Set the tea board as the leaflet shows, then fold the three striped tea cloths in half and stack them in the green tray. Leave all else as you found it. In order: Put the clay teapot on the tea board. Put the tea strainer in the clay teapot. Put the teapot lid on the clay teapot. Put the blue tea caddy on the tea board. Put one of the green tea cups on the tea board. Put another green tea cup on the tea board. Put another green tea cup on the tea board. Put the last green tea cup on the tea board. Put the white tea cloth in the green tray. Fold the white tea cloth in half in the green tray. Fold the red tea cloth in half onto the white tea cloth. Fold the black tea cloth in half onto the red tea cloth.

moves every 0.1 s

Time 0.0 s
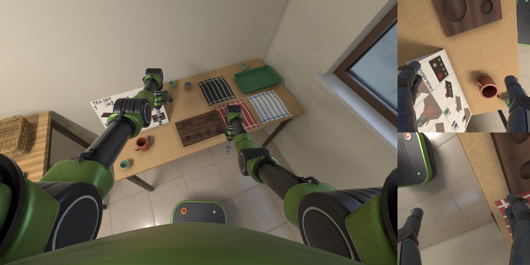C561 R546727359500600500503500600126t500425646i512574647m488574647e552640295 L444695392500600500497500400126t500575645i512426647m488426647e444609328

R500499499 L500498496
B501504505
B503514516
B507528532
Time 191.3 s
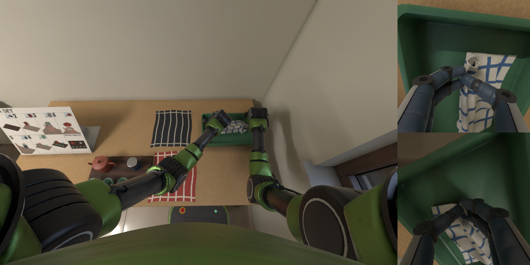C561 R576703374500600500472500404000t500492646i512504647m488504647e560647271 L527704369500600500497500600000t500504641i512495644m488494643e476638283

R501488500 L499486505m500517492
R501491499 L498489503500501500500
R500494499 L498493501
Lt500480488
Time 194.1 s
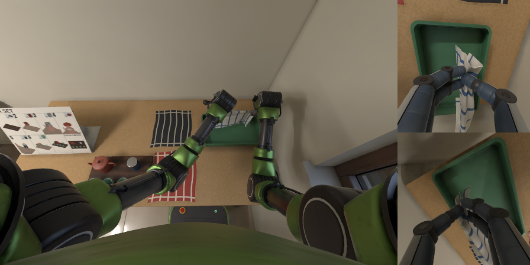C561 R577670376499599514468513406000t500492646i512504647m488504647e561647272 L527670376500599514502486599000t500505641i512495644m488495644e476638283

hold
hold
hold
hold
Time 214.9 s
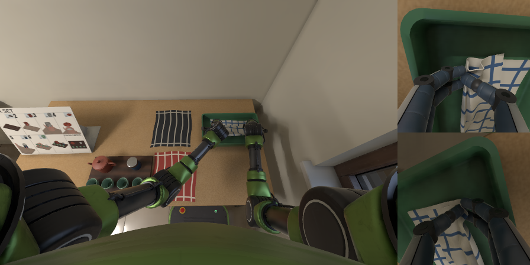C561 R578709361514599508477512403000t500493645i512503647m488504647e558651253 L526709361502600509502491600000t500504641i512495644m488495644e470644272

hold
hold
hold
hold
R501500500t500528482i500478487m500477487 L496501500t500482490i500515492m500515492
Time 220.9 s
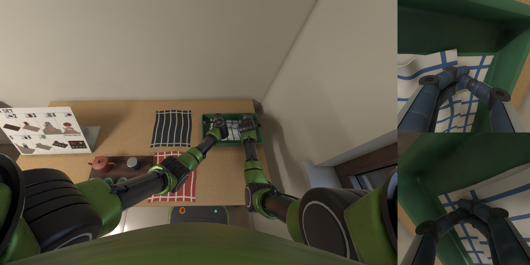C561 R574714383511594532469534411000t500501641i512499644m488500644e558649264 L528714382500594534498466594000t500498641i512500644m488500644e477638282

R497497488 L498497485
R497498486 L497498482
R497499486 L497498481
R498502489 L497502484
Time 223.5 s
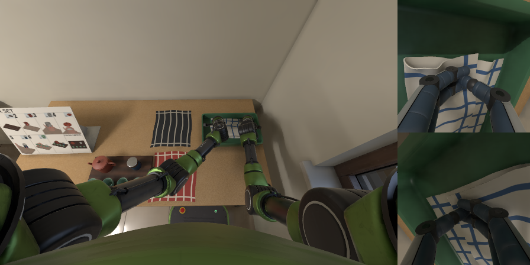C561 R574715380511594532469533411000t500501641i512499643m488500643e558650262 L528715378500594533498467594000t500498641i512501644m488500644e477639280

R499501485495500502500 L498501481495500500500
R499501483494500502500 L498501479494500500500
R499501482493500502500 L498501479494500500500
R499501483494500502500 L498501480494500500500
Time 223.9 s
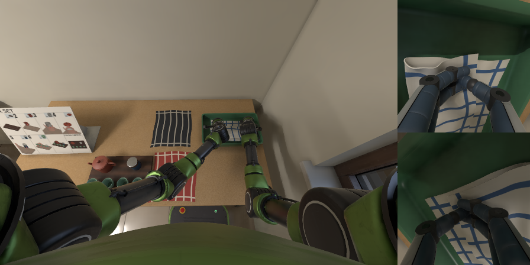C561 R574715376509596526469528409000t500501641i512499643m488500643e558650260 L528715373500596528498472596000t500498641i512501644m488500644e475641277

R499501485495500502500 L498501482494500500500
R499501487495500501500 L499501485495500500500
R499501489496500501500 L499501488496500500500
R499500492 L499500491
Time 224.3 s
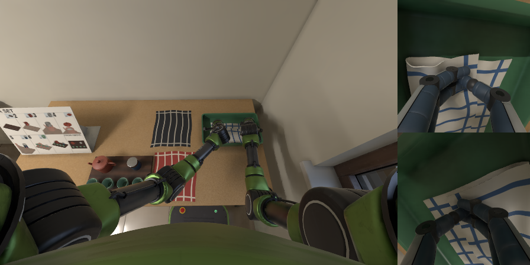C561 R573715372507597521469522408000t500501641i512499643m488500643e558650258 L528715368500597522498478597000t500498641i512501644m488500644e473642275

R500497494 L498497494498500500500
R500494496m500484491 L498494497t500480486i500516490m500517490
R500492499497500501500t500513492i500490494m500490494 L499492501497500500500t500487492i500510494m500511494
R500490503495499502500t500499501i500502500m500501500 L500490505495500500500t500500499i500499499m500500499
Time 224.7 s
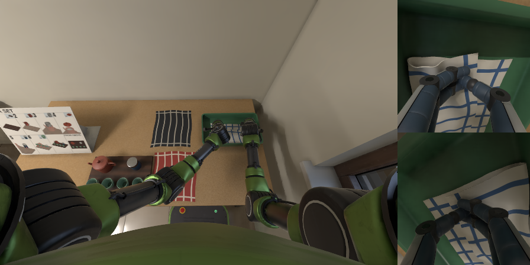C561 R573714370507598519468521407000t500501641i512499644m488500644e558650257 L528714366500598520498480598000t500499641i512501644m488500644e473643274

R501489508492498503500t500486505i500514503m500513503 L499489510492500500500t500515503i500487502m500487502
R501488511489497503500t500488504i500510502m500509502 L499488514489500500500t500511504i500491502m500492502
R501487512488497504500t500484504i500514502m500513502 L499488516488500500500t500517504i500486502m500486502
R501488511489497504500t500493502i500505501m500505501 L499488515488500500500t500508502i500493501m500494501
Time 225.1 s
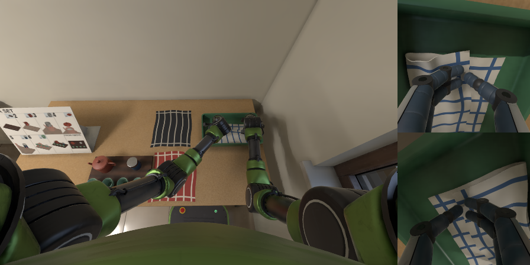C561 R574711373503600509470510405005t500488645i512511646m488511646e559649265 L528710370500599510498490599004t500511645i512490646m488490646e475639280

R501490508491498503500t500492500i500507500m500507500 L499490511490500500500t500508501i500492501m500492501
R500492505493498502500m500505500 L499492507493500500500
Ri500504500
Rt500499500
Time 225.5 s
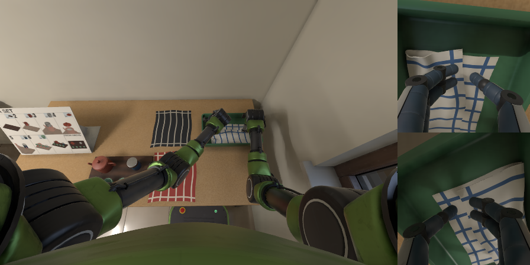C561 R574708375500600500472500404019t500481645i512517646m488517646e560647271 L527708373500600501498499600019t500518646i512483647m488483647e477636286

hold
hold
hold
R500500502t500499500 L499500501499500500500t500501500i500499500
R501500504499500500500t500498500i500502500m500501500 L499500503t500502500i500498500m500498500
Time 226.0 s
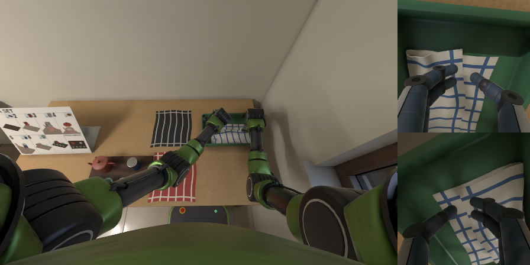C561 R574708375500600500472500404020t500481645i512518646m488518647e560647272 L527708373500600500498500600020t500519646i512482647m488482647e478635287

R502501508497500501500 L499501507498500500500
R502502511496499501500t500498500i500503500m500502500 L498502509498500500500t500503500i500497500m500497500
R503503514495499502500m500502500 L498504512497500500500
R503504515494499502500t500498500i500502500m500503500 L497504513497500499500t500503500i500497500m500497500
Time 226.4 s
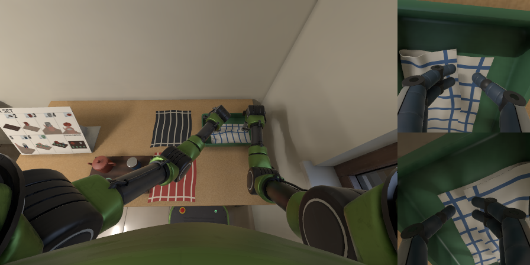C561 R575709379499600495473495404025t500478645i512521646m488520647e561645278 L527709376500600497498503600026t500522646i512479647m488479647e479633290

R503505516494499502500 L497506513497500499500
R503506515494499501500 L498508511497500499500
R502508511496499501500 L499509507
R501510506 L498510503
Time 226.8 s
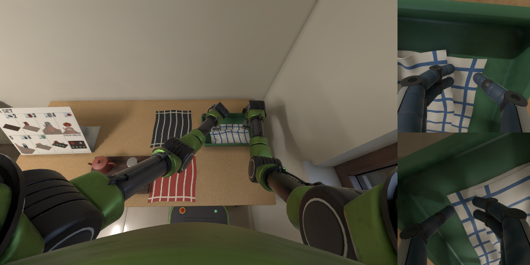C561 R576712383497599489474488404027t500477645i512522646m488522647e562640287 L527712380500600494498506600029t500524646i512478647m488477647e482627297

R500511502 L498510500
R500510499 L499509500
R499507499 L499507499
R499508498 L499506498
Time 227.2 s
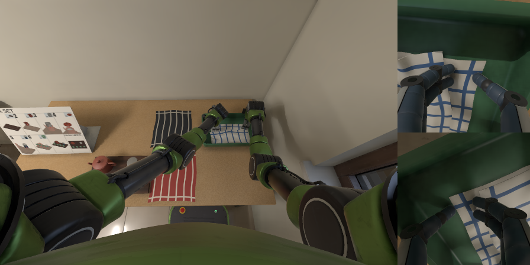C561 R577718389497599489474489404026t500479644i512522646m488522647e563643294 L528718385501600495499505600028t500522645i512478647m488477647e483628304

Rt500498501
Rt500497502
Rt500496502 Lt500503501
hold
Rt500494503
Rt500493503 Lt500504501
R499506496t500498502i500499500m500498500 Lt500499500i500503499m500503499
R499505496t500503499i500495499m500495499 L499504497497500500500t500495499i500506498m500506498
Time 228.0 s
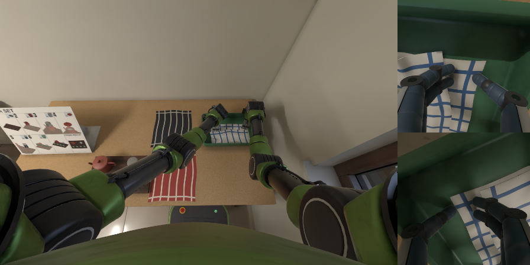C561 R580715385497599490473490404024t500480645i512522646m488522647e565640290 L530715381500600495499505600027t500522645i512478647m488478647e485625301

R499504496497500501500t500510497i500490497m500490497 Lt500487496i500511496m500512496
Rt500517493i500485495m500485495 Lt500479491i500516494m500517494
Rt500516493i500486495m500486495 L498502496497500500500t500475488i500520492m500520492
R499501496t500513495i500489496m500488496 L498500496t500483492i500515495m500514495
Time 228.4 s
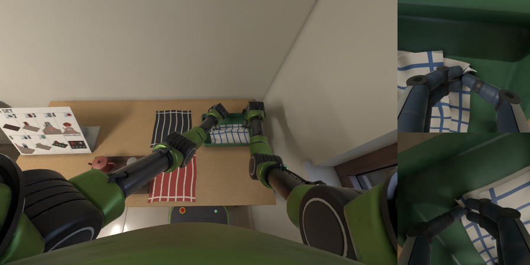C561 R576715384497599488475487404000t500494639i512510643m488509643e563639289 L527715380501600493498508600000t500504637i512491642m488494641e483623300

R499499497499500500500t500508498i500491498 Lt500491497i500511497
Rt500505499i500492498m500496499 L498500497499500500500t500495499i500509497m500505499
R499500498499500500500t500506498i500490497m500495499 L499500497499500500500i500509497m500505499
R500501498499500500500t500506498i500491497m500496499 L499501497498500500500t500495499i500509497m500504499
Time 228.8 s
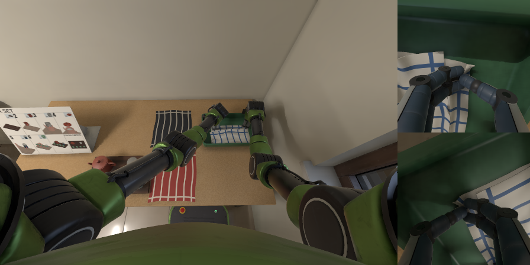C561 R576715384496599487474487404000t500496639i512508644m488504642e563639290 L527715380501600491498509600000t500502638i512492643m488496642e484622301

Rt500509496i500489496m500493498 Lt500492497i500512496m500508497
R500501498499500500500 Lt500491497
Rt500515492i500484493m500488495 L498501497499500500500t500486493i500516493m500512495
R499502497499500500500 Li500517492
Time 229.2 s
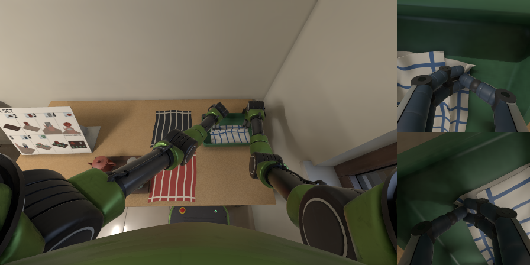C561 R576715384496599486474486404000t500497639i512508644m488503642e563638291 L527715380501599490498510599000t500502639i512492644m488497642e484621302

Rt500516491i500482492m500487494 L498502497498500500500t500484491i500518491m500513493
R499502497499500500500t500516491i500481491m500487493 L498502497i500519491m500513493
Lm500513493
Rt500515491i500482491m500487493
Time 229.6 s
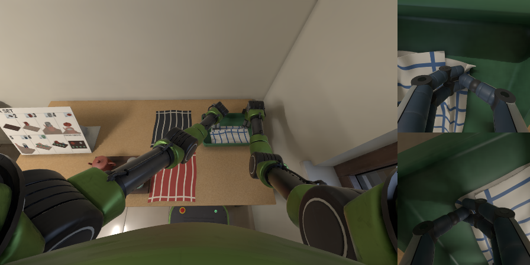C561 R576715384496599485474485405000t500500639i512506644m488502642e563638291 L527715380500599488498512599000t500502639i512492644m488498642e485620303

Lm500513493
Lt500484490
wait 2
R500500498 L498500497
R499498497501500500500 L498498497501500500500
R499495497503501499500 L498495497502500500500
R499492497505501499500m500486493 L498492498504500500500
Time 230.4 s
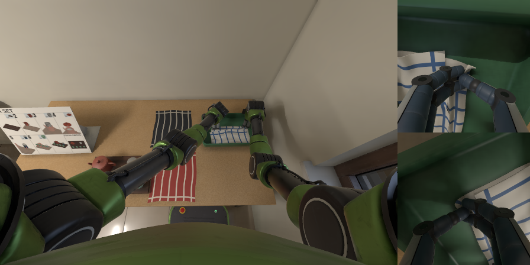C561 R576714383496599486474485404000t500500639i512505644m488502642e563639289 L527714380500599489498511599000t500501639i512493644m488499642e484622301

R499488497506501498500 L499488498505500500500t500484491i500519491m500513493
R500486497507500498500t500516491 L499486499506500500500
R499485496507500498500 L499485499505500500500
R500486496506500498500 L498486499505500500500i500519490m500514493
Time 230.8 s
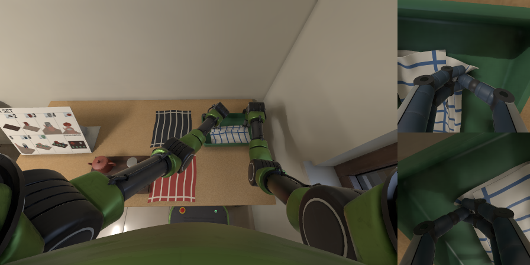C561 R576711382498600493473493404000t500500639i512505644m488502643e562642284 L527711380500600495498505600000t500500639i512494645m488498643e481628296

R499488497505501498500t500516490i500481490m500485492 L498488499504500500500t500484490
R499490498504501499500 L498490500504500500500m500515492
R499492499504501499500 L498493499t500483490
R499494499t500517490 L499494500502500500500
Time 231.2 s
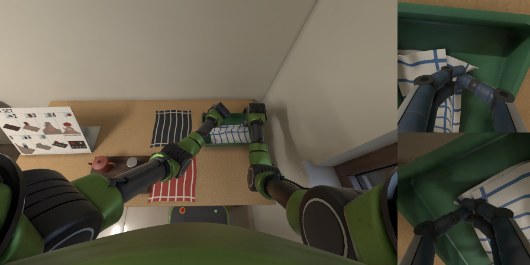C561 R576707382500600499472498404000t500500640i512505644m488501643e561644280 L527707380500600499498501600000t500500639i512494645m488499643e480631293

hold
Li500520489
Rt500517489 Lm500515492
Rm500485492
Ri500480490
hold
Lt500483489
R500498499 L499498498
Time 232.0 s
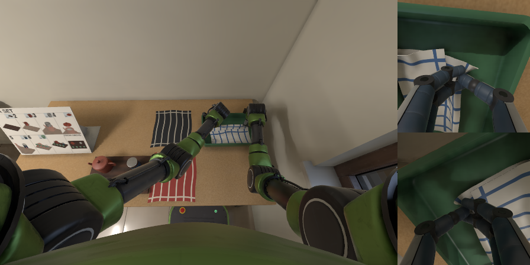C561 R576707382500600500472500404000t500500640i512505645m488501643e561644279 L527707380500600500498500600000t500500640i512494645m488499643e480631293

R500493498501500500500m500485491 L499494498501500500500
R500488498t500518488 L499488498
R499479496502500500500 L498479497502501500500
R499470496503501500500 L498471496502501500500
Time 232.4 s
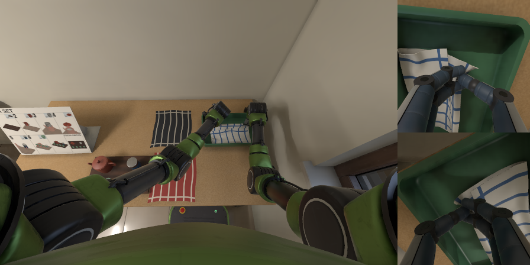C561 R576703381500600501472501404000t500500640i512505645m488501643e561644278 L527703380500600501498499600000t500500640i512494645m488499643e479632291

R499462495503501500500 L499463496503501500500
R499457494503501500500 L499458496504501500500
R499455494503501500500 L499455496504501500500
R499454495504502500500 L499453496504501500500
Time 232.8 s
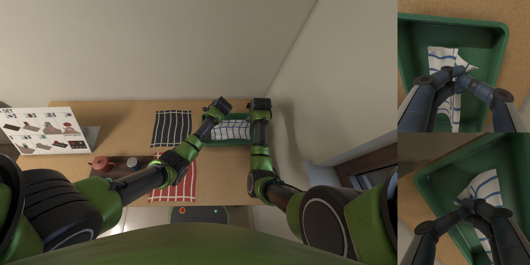C561 R576689380500600505471505405000t500500640i512505645m488501643e561646275 L527689379500600505499495600000t500500640i512494645m488499643e477635288

R499453496504502500500 L499453497504501500500
R499453497504502500500 L499453498504501501500
R499453499504501500500 L498453500504500501500
R499453501504501500500 L498454502504500501500
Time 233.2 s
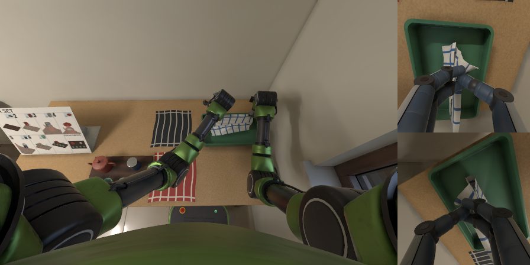C561 R576675380500599510469509405000t500500640i512505645m488501643e561646275 L527674379500599510500490599000t500500640i512494645m488499643e477636286

R499453504505501500500 L499454504505500500500
R499453505505501500500 L499454506505501500500
R499453506505501500500 L499453506505501500500
R499454506505501500500 L498453506505501500500
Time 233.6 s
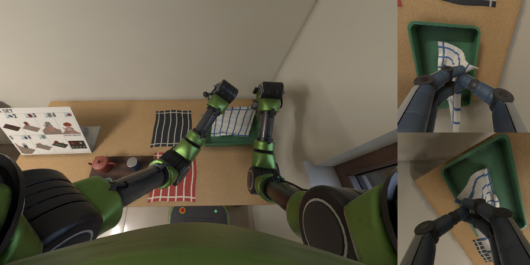C561 R576660382500599515467514407000t500500640i512505645m488501643e561644278 L527660381500599516501484599000t500500640i512494645m488499643e478635288

R499454507505501500500 L498454506505500500500
R499454507506501500500 L499454507506500500500
R499456506505501500500 L499456506505500500500
R500458505505501500500 L499459506505501501500
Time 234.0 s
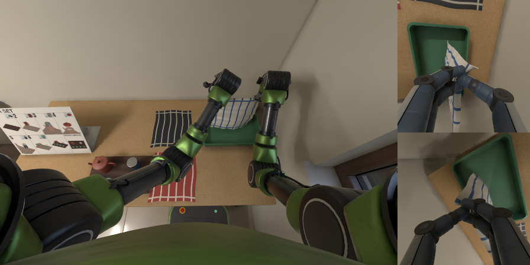C561 R576645384500598522466520408000t500500640i512505645m488501643e562642283 L527645383500598521501479598000t500500640i512494645m488499643e480632290

R500464505504501500500 L499464504504501501500
R499469504504500500500 L499470504504501500500
R499477503 L498477502503500500500
R499483501502500500500 L498483502
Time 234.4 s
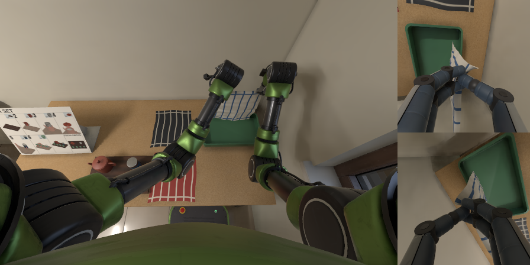C561 R576636386499597525466524409000t500500640i512505645m488501643e562640288 L527636385500597525502475597000t500500640i512494645m488499643e482630293

R499489500 L498489500
hold
hold
L499499499
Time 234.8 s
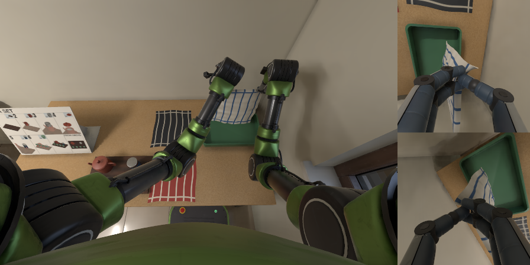C561 R576634386499597526466524409000t500500640i512504645m488501643e562639289 L527634385500597526502474597000t500500640i512494645m488499643e483629294

hold
hold
hold
hold
